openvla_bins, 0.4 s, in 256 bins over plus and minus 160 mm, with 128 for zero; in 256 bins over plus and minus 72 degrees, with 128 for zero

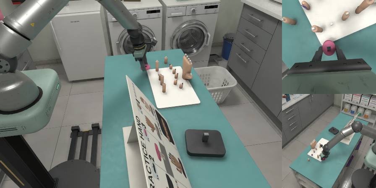R 22 -159 1084, 24 72 65, -21 69 -69, 43. Base. Camera 623, -5 -77 -64

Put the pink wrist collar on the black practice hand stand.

150 138 64 127 125 129 76 128 128 128
